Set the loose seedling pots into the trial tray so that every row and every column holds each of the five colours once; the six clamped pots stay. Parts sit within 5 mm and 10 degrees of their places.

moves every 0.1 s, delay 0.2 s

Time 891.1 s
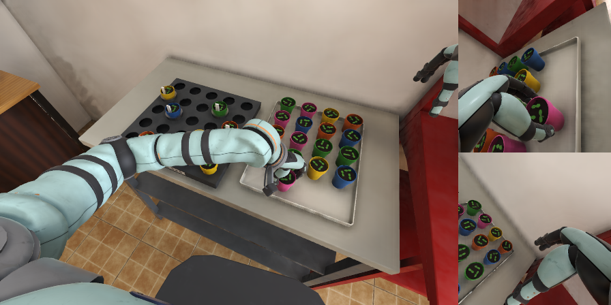C554 R587567328500600500525500597081t513490603i518589604m503589605e613500241 L532624316500600500406500465043t513488604i518433605m503432605e437592310 E515550

L499492500
L499484500
L500478500
L499474500
L497467500
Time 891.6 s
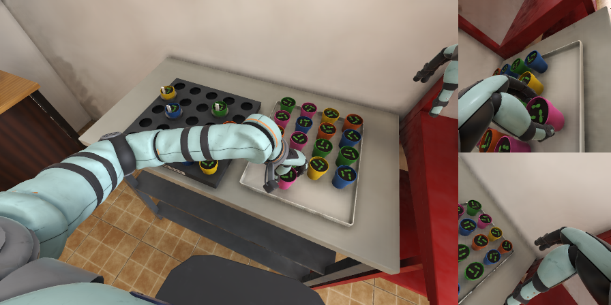C554 R587566328500600500525500597081t513490603i518589604m503589605e613500241 L532618316500600500406500465043t513488604i518433605m503432605e438589312 E515550

L492463502
L482465509
L473469517
L464478521e468487501
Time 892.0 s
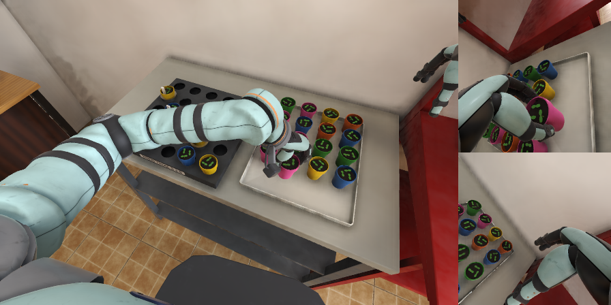C554 R587567328500600500525500597081t513490603i518589604m503589605e613500241 L528604319500600500406500465043t513488604i518433605m503432605e435580317 E515550

L459488523
L459495523
L460498523
L463500522
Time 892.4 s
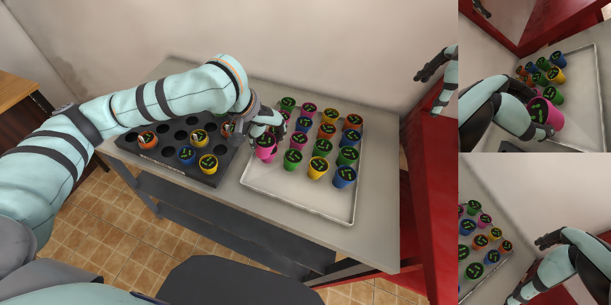C554 R587566328500600500525500597081t513490603i518589604m503589605e613500241 L512598328501600500406501465043t513488604i518433605m503432605e419575316 E515550

L466502520
L469505518e478503488
L472509516
L476515513
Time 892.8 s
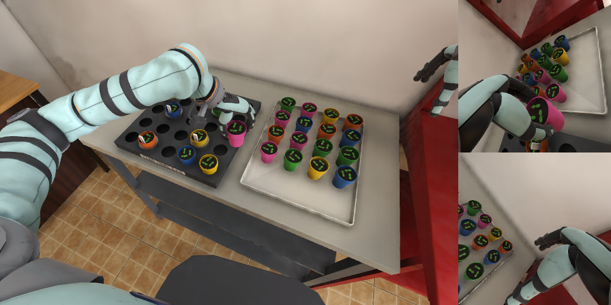C554 R587566328500600500525500597081t513490603i518589604m503589605e613500241 L496599338501600500406501465043t513488604i518433605m503432605e406575310 E515550

L482520511
L489522507
L495522504
L499521501
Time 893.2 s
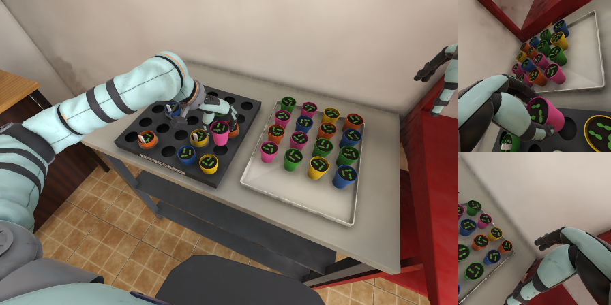C554 R587566328500600500525500597081t513490603i518589604m503589605e613500241 L488608343501600500406501465043t513488604i518433605m503432605e401579305 E515550

L500519499
L500516500
L501514500
L500512499
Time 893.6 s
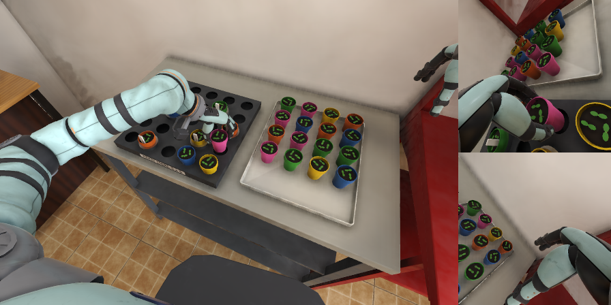C554 R587566328500600500525500597081t513490603i518589604m503589605e613500241 L488617344500600500406500465043t513488604i518433605m503432605e402584303 E515550

L500510498
L500507498
L500504499
hold
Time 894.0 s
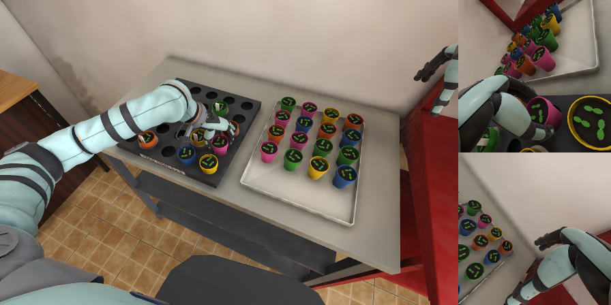C554 R587566328500600500525500597081t513490603i518589604m503589605e613500241 L488623343500600500406500465043t513488604i518433605m503432605e402586301 E515550

L500499499
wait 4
L500499499
hold
hold
Lt500493499i499505499m501503499
Lt501500500i500501500m500501500
Lt500501500i500499500m500499500
L500499499t500501500i500498500m500498500
Lt500501500i500497500m500497500
Lt500502500i500497500m500497500
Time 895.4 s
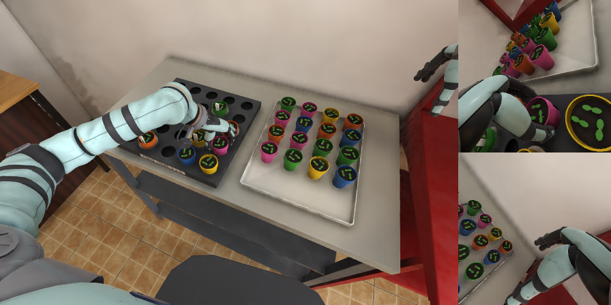C554 R587566328500600500525500597081t513490603i518589604m503589605e613500241 L488623344500600500406500465047t513491604i518432605m503431605e402587301 E515550

Lt500508500i500492500m500492500
Lt500510500i500490500m500491500
hold
hold
hold
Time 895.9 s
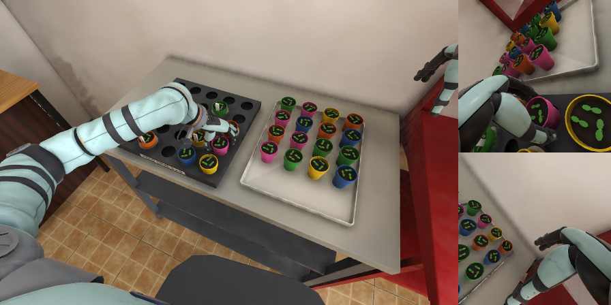C554 R587566328500600500525500597081t513490603i518589604m503589605e613500241 L488623344500600500406500465064t513498605i518423606m503422605e402587301 E515550

hold
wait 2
L499493499
L499486498
L500480499e501493504
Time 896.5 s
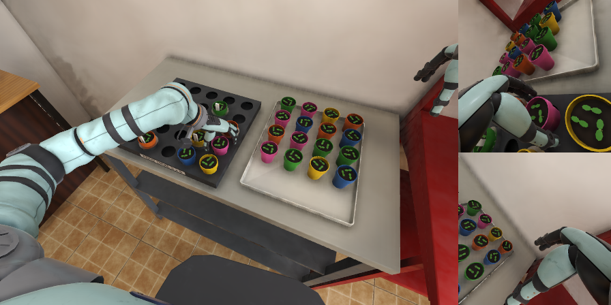C554 R587566328500600500525500597081t513490603i518589604m503589605e613500241 L488622343500600500406500465068t513501604i518420605m503420605e402586301 E515550

L501475499
L506472499
L513470498
L524473497
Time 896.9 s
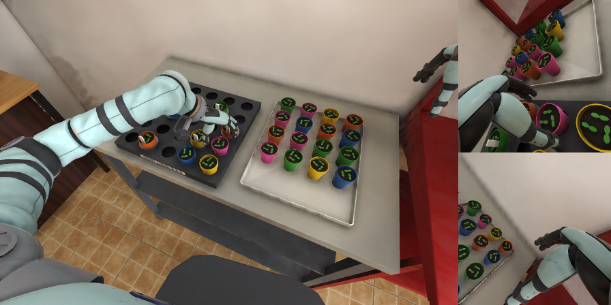C554 R587567328500600500525500597081t513490603i518589604m503589605e613500242 L489613344500600500406500465068t513501604i518420605m503420605e403582305 E515550

L534479496
L539487494
L540495493
L538501493
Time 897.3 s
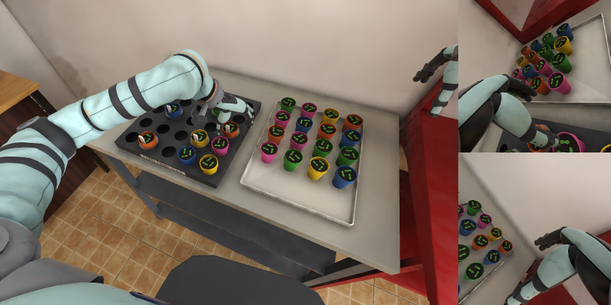C554 R587567328500600500525500597081t513490603i518589604m503589605e613500241 L503604342500600500406500465068t513501604i518420605m503420605e414578313 E515550

L534506495e533510506
L528512496
L522517496
L515520496
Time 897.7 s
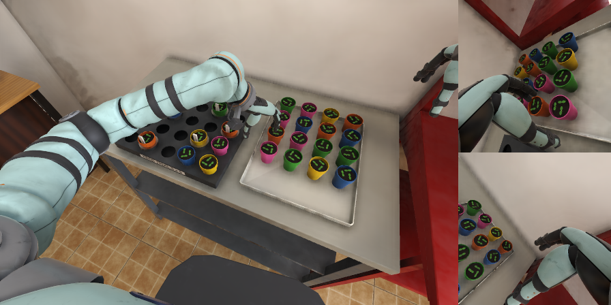C554 R587566328500600500525500597081t513490603i518589604m503589605e613500241 L518607340500600499406500465068t513501604i518420605m503420605e427581316 E515550

L508522497
L502520498
L499518498
L498515499
